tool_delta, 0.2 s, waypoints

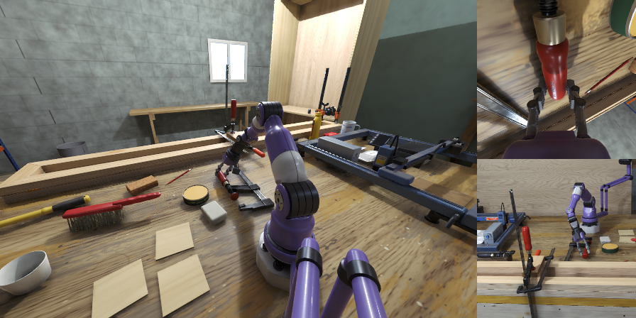R -82 411 694, -48 86 17, -84 -39 -36, 33. Camera 438, 0 43 90, 100 0 0

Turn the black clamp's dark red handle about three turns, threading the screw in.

R500501499506500498493
